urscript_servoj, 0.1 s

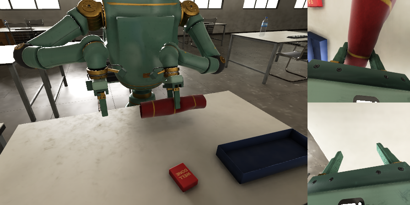R joints 53 55 -55 126 111 -124 14, 386 -248 134, 0 0 -100, 100 0 0, 90. L joints 51 17 -70 117 78 -136 37, 418 33 106, 37 0 -93, -93 0 -37, 52. Torso joints 304. Base. Camera 979 -243 461, -83 27 -48, 32 95 0
servoj([0.9269, 0.9649, -0.9655, 2.1966, 1.9369, -2.1700, 0.2488]) # right
rq_move(47) # right
servoj([0.8977, 0.2946, -1.2135, 2.0420, 1.3587, -2.3712, 0.6542]) # left
rq_move(135) # left
set_torso([0.304])
set_base([0.000, 0.000, 0.0000])

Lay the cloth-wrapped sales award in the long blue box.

servoj([0.9275, 0.9649, -0.9665, 2.1983, 1.9373, -2.1709, 0.2514]) # right
servoj([0.8982, 0.2958, -1.2128, 2.0463, 1.3617, -2.3744, 0.6581]) # left
rq_move(145) # left
set_base([0.006, 0.006, -0.0001])
